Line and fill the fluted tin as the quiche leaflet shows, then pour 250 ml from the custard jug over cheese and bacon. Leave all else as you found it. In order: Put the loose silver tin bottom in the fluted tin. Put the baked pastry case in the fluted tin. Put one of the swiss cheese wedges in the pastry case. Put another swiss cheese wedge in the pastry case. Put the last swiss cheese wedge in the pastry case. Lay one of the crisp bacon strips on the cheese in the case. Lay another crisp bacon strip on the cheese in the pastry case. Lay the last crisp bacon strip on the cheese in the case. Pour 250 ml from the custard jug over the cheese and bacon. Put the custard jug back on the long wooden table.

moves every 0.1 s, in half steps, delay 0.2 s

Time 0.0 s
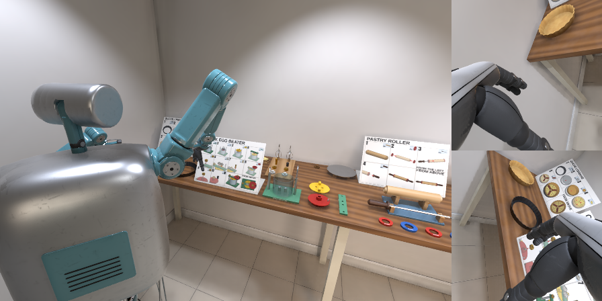C522 R466622503500600500458500591096t515488623i521606624m504606625e496521438 L351622504500600500543500410096t515512623i521394624m504394625e315603434

hold
L500488500
L500470500e491468507
L500444500e482436512
L500422500e480412513
L500406500e486396512
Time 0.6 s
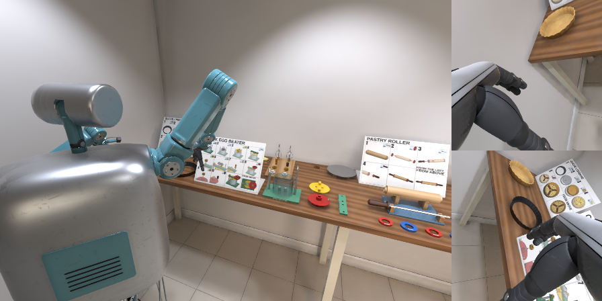C522 R466622503500600500458500591096t515488623i521606624m504606625e496521438 L351619504500600500543500410096t515512623i521394624m504394625e314601434

L500400500e489390504
L500398500e494388497
L500398500e499390490
Re498498500 L500400500e508392485
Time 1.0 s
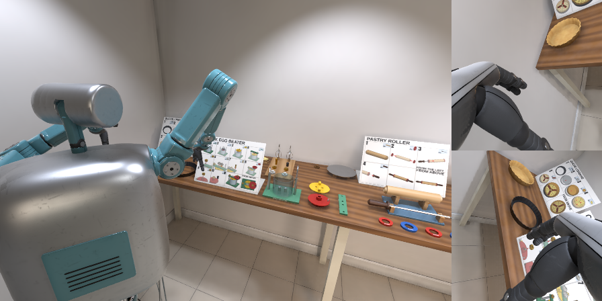C522 R466622503500600500458500591096t515488623i521606624m504606625e496521438 L351600504499600500543500410096t515512623i521394624m504394625e311580437

L500404500e513400480
L500422500e515426482
L500448500e512456488
L500472500
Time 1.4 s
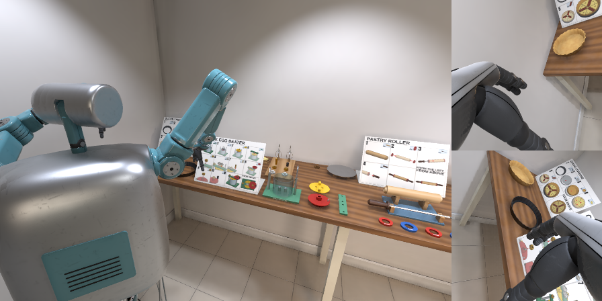C522 R466622503500600500457500591096t515488623i521606624m504606625e496520438 L351577504499600500543500410096t515512623i521394624m504394625e313557434

hold
hold
hold
hold
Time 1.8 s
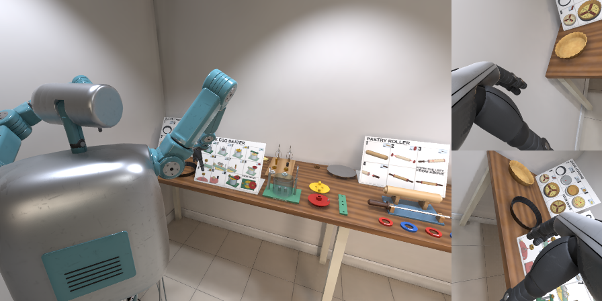C522 R466622503500600500457500591096t515488623i521606624m504606625e496521438 L351572504500600500543500410096t515512623i521394624m504394625e315551432

R500502502500498498500
R497502508503494494500
R494504511505488491500
R492506515508484487500e512514512
R491506519511480483500e518520515
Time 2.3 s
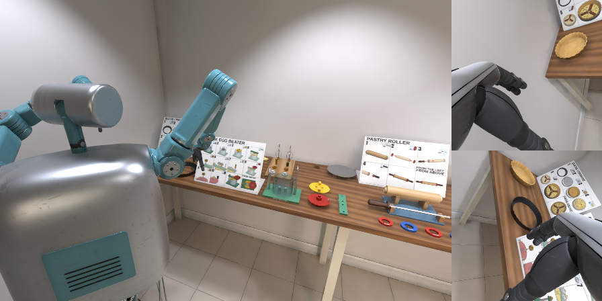C522 R466622504502600501456500590096t515488623i521606624m504606625e496521439 L351572504500600500543500410096t515512623i521394624m504394625e315551432

R488506525513476482500e518522517
R486506528513472478500e515524522
R483504530516470474500e517528525
R483502532516468472500e521532525
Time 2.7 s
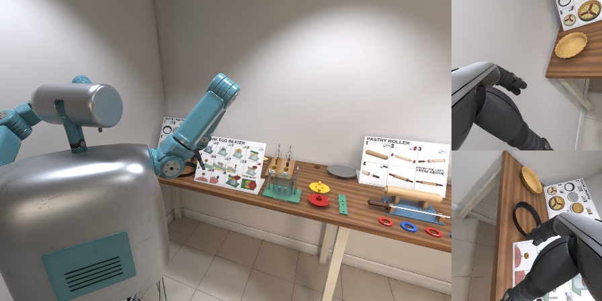C522 R464624508512599509443499582096t515488623i521606624m504606625e499524442 L351572504500600500543500410096t515512623i521394624m504394625e315551432

R483500534517466470500e522538528
R483498536519464466500e522542528
R482494538519464464500e522546528
R482490538520464462500e522548528
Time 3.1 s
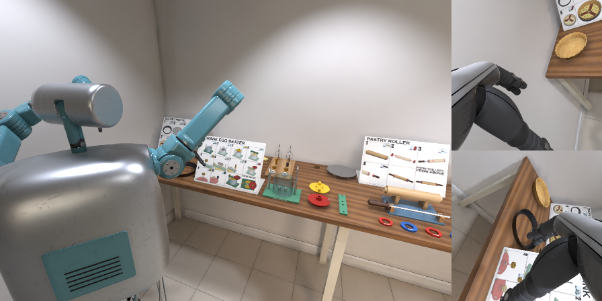C522 R461624515528593525426504567096t515488623i521606624m504606625e503530448 L351572504500600500543500410096t515512623i521394624m504394625e315551432

R487486536518464460500e523552526
R491480535516464458500e523556524
R497478532514466458500e523560522
R502476527512468457500e521564519
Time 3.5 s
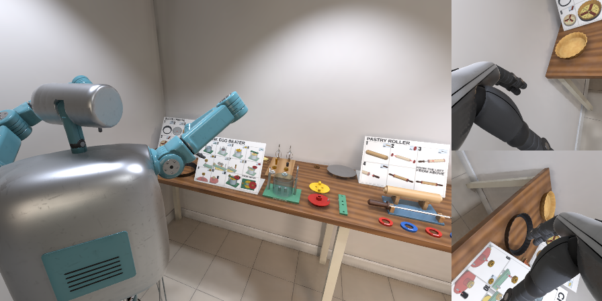C522 R458621524542578547414519547096t515488623i521606624m504606625e507540454 L351572504500600500543500410096t515512623i521394624m504394625e315551432

R509472524509468455500e520564515
R517472521505468454500e519564511
R524474516500470456500e517564509
R531476509496470457500e516564504
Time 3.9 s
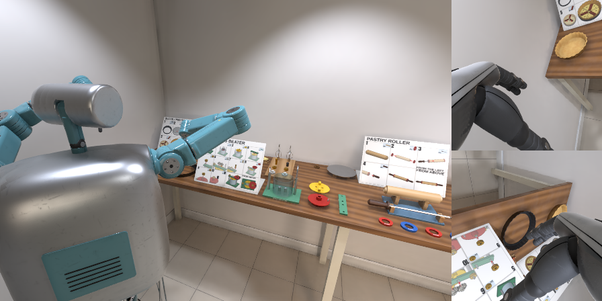C522 R459615531550558564414544528096t515488623i521606624m504606625e512553458 L351572504500600500543500410096t515512623i521394624m504394625e315551432

R538478504494470459500e514562498
R543480498490472460500e512564498
R547484495485472461500e511560496
R552490490483472465500e509558491
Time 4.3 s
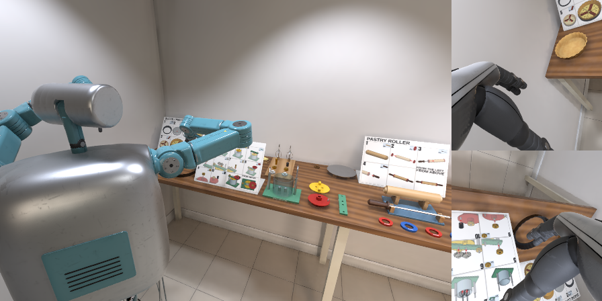C522 R466609534550542576430571506096t515488623i521606624m504606625e515568458 L351572504500600500543500410096t515512623i521394624m504394625e315551432

R553494484482472469500e510554487
R554498480480472471500e506550485
R552504475477472474500e504546484
R548504475477472478500e505542482
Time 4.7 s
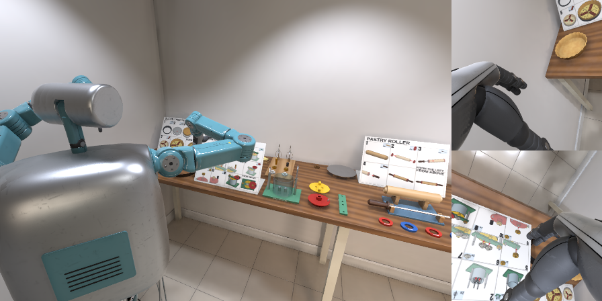C522 R477607531543541581451585483096t515488623i521606624m504606625e518581456 L351572504500600500543500410096t515512623i521394624m504394625e315551432

R548508473478472483500e503538480
R545510470480474487500
R539512469479476489500
R534510473481478491500
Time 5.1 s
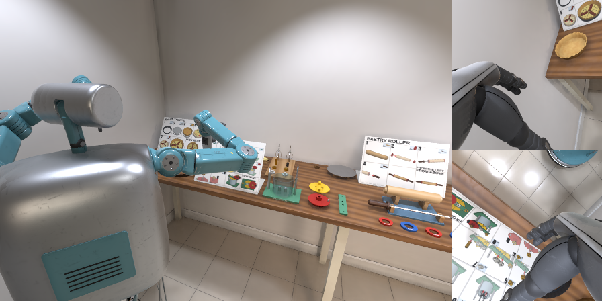C522 R487609525532549581469587460096t515488623i521606624m504606625e519591452 L351572504500600500543500410096t515512623i521394624m504394625e315551432

R530510474485482494500
R526510476486484496500
R521508481488488496500
R514506486492490497500
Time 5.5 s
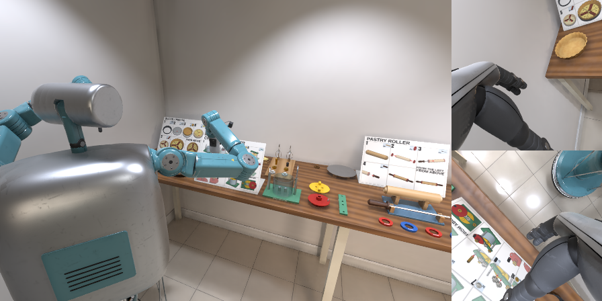C522 R494611519522557579481582446096t515488623i521606624m504606625e519598448 L351572504500600500543500410096t515512623i521394624m504394625e315551432

R508504489494494499500
R505502495498498500500
hold
hold
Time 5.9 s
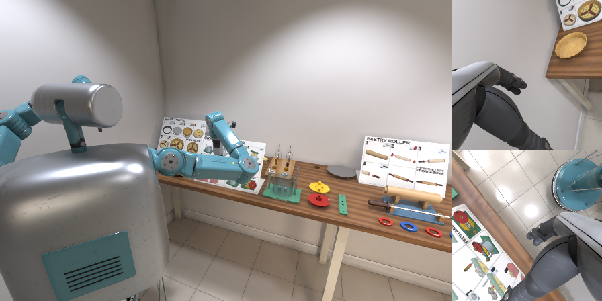C522 R497613516517561577486579440096t515488623i521606624m504606625e519601446 L351572504500600500543500410096t515512623i521394624m504394625e315551432

hold
B500499499
B502494497
B505487494
B507480490
B509473486
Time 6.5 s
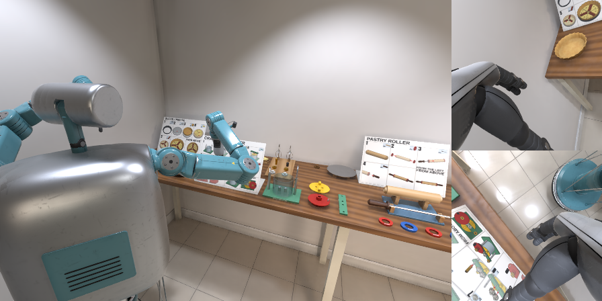C522 R498612516518561577486579441096t515488623i521606624m504606625e520601446 L352572505500600500542500409096t515512623i521394624m504394625e316551433

B511466482
B514460479
B515455477
B517450474
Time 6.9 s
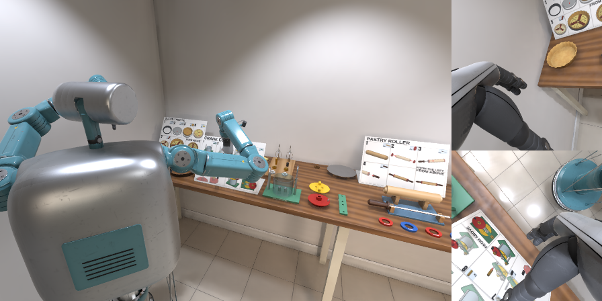C522 R512612521521561576483579441096t515488623i521606624m504606625e531601449 L366572515500600500539500408096t515512623i521394624m504394625e327551445

B518445472
B519442470
B520439468
B520436467
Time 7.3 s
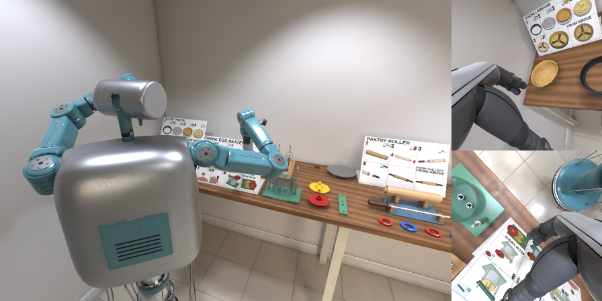C522 R540613527527561574479579443096t515488623i521606624m504606625e553601455 L394572534500600500531500405096t515512623i521394624m504394625e349551467

R500500500 B521434466
B521434466
B521434466
B521434466
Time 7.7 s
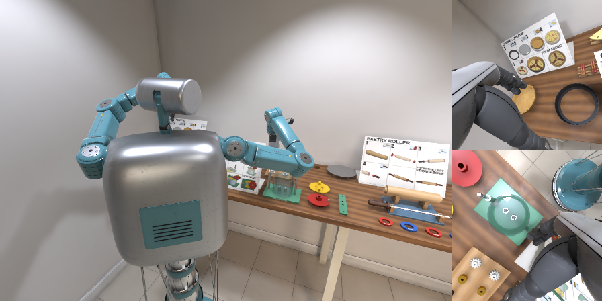C522 R576613533535561571473579445096t515488623i521606624m504606625e582601459 L432572554500600500521500402096t515512623i521394624m504394625e380551492

B521436466
B520438468
B519441470
B518445472
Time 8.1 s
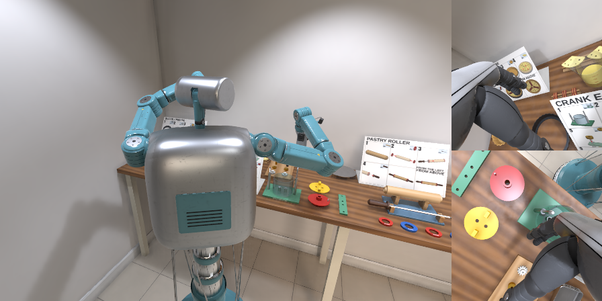C522 R614613534542561567467579448096t515488623i521606624m504606625e612601460 L473572570499600500511500401096t515512623i521394624m504394625e415551514

B517450474
B515454476
B513460479
B512466482
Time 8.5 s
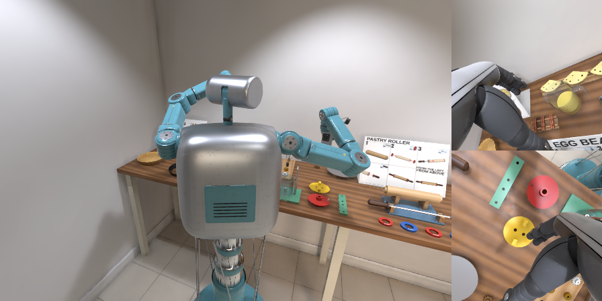C522 R647613532548561563463579451096t515488623i521606624m504606625e638601459 L509572581499600500502500400096t515512623i521394624m504394625e446551530

B510472485
B507479489
B505486493
B502493497
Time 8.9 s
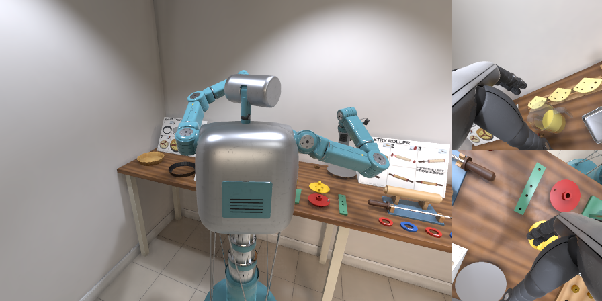C522 R665613529551561560460579453096t515488623i521606624m504606625e654601456 L530572585499600500497500400096t515512623i521394624m504394625e467551539

hold
hold
hold
hold
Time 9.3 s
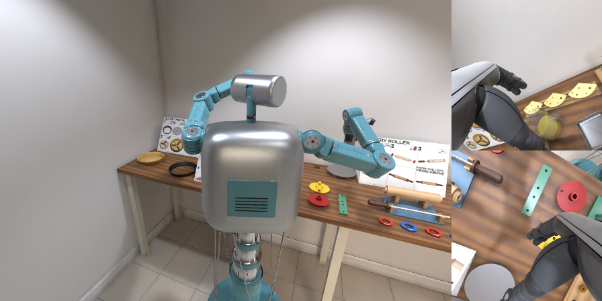C522 R672613528552561559459579454096t515488623i521606624m504606625e658601456 L538572587499600500495500400096t515512623i521394624m504394625e472551540

R502504502m500499500
R501514508t500506501i500494501m500494500e501494494
R501530518t500511501i500489501m500488500e503484490
R504552531t500511501i500488501m500488500e507470493
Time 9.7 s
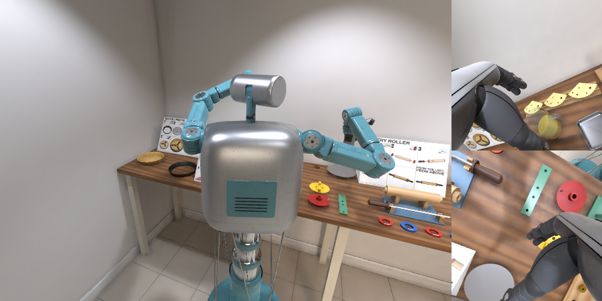C522 R672613528552561560459579454096t515488623i521606624m504606625e658601456 L537572587499600500495500400096t515512623i521394624m504394625e471551540

R504570541t500513500i500488500m500488500e508470501
R503580549t500512500i500489500m500488500
R503584551t500512500i500489500m500488500
R503586551t500513500i500489500m500488500
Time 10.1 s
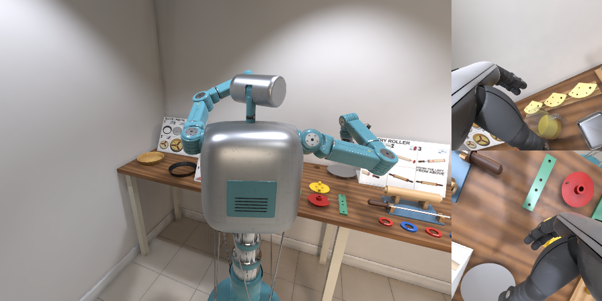C522 R672623535552561559459579454077t515500624i521592626m504593625e659596455 L537572586499600500495500400096t515512623i521394624m504394625e472551540

R505586551500498500500t500512500i500488500m500488500
R505586551t500510500i500488500m500488500
R507582550t500509500i500488500m500488500
R507578546t500509500i500489500m500489500
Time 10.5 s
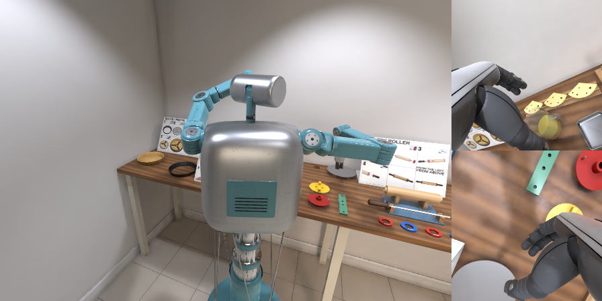C522 R673639544552561559459579454052t515513624i521580626m504580625e661587462 L537572586499600500495500400096t515512623i521394624m504394625e472551540

R504572543t500510500i500494500m500495500
R501554535t500499500m500499500
R499532522t501509498i500492498m500496499
R499514510t500502500i500498500m500498500
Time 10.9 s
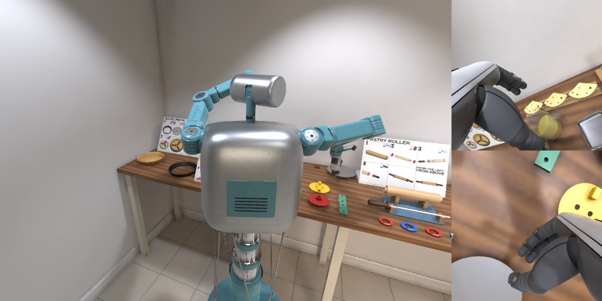C522 R674659555553561559460579453024t515526625i521565626m504565625e658569484 L537572587499600500495500400096t515512623i521394624m504394625e472551540

Rt500507499i500496499m500498499
Rt501514496i500492497m500495498
Rt500501500i500501500m500499500
Rt500497501i500504501m500501501
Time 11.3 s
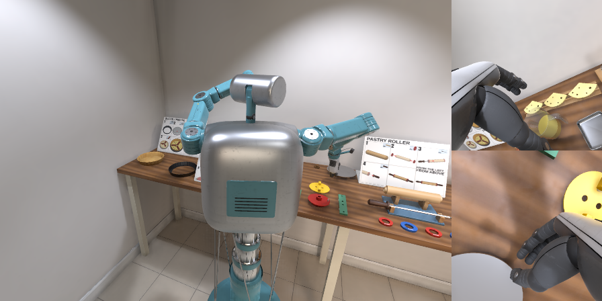C522 R674663558552561559460579454017t516531624i521561625m504563625e657569490 L537572586499600500495500400096t515512623i521394624m504394625e472551540

R504498499
R513492494500502498500
R524482485501502496500
R533474479501502494500
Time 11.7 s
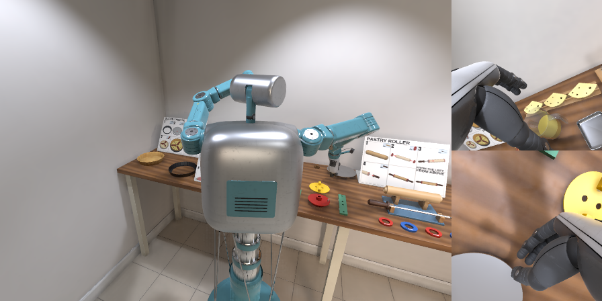C522 R674663558552561560460579454014t516533624i521561625m504562625e657569489 L537572587500600500495500400096t515512623i521394624m504394625e472551540

R542470474499504494500e515514452
R545470466499506494500
R546472462499506492500
R538478459499506494500
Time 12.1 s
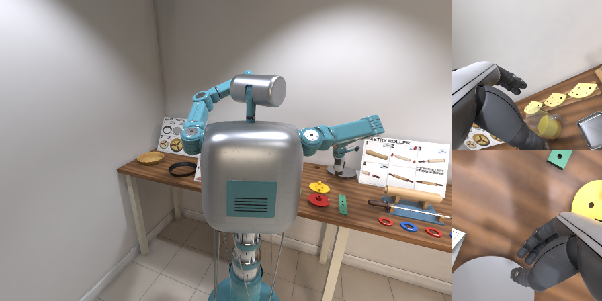C522 R681658554555560558462580454017t515531624i521563625m504563625e659570481 L537572586500600500495500400096t515512623i521394624m504394625e472551540

R528486462499506496500
R517496466498506498500e500566447
R504502476500504500500e495580455
R489508490500502502500e488590470
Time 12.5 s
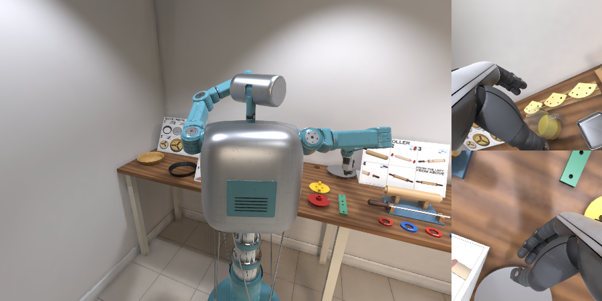C522 R690653546560558556463581455017t515531624i521563625m504563625e662579468 L537572586500600500495500400096t515512623i521394624m504394625e471551540

R475510504499500504500e483586491
R466512513499498504500e479584505
R458510524501496504500e475580517
R455506532501494506500e472574526
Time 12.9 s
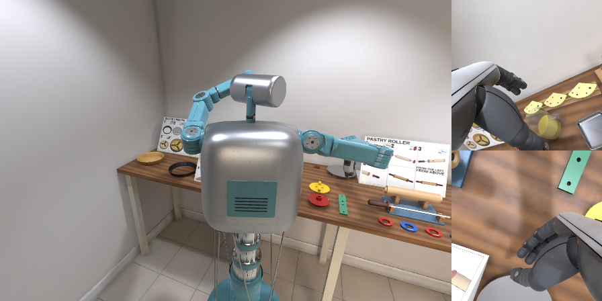C522 R688654543559559554461580456017t515531624i521563625m504563625e660597462 L538572586500600500495500400096t515512623i521394624m504394625e472551540

R454500536501494504500e473562532
R459496534501494504500e475548533
R463494529502494502500e478536529
R474494523502496502500e485524522
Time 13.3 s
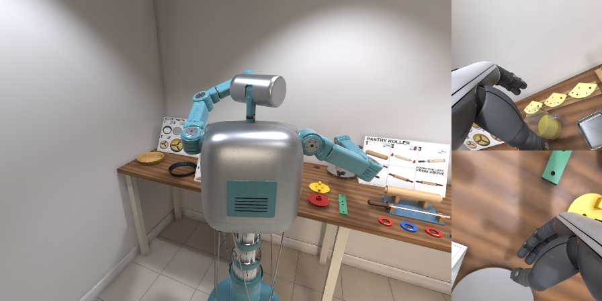C522 R678655549555561557459579454017t515531624i521563625m504563625e654612467 L537572586499600500495500400096t515512623i521394624m504394625e472551540

R484496514e490514515
Re495506505
R498500502500498500500
hold
